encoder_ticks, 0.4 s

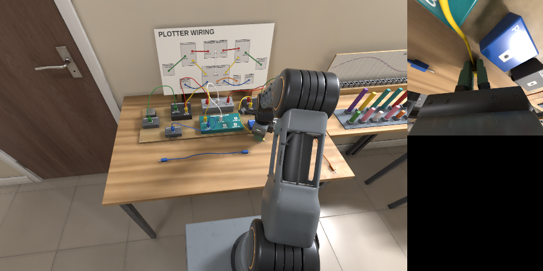R joints 16 43 97 -6 41 115, 516 -144 19, -4 -6 -100, 80 -60 0, 11. Torso joints 471. Base. Head -7 52. Camera 15 158 693, 62 -7 -78, -11 -99 0
2231,2533,3156,1983,2519,3358,11,471,0,0,2048,1974,2634

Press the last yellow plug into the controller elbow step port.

2231,2515,3152,1994,2541,3348,0,471,0,0,2048,1974,2634
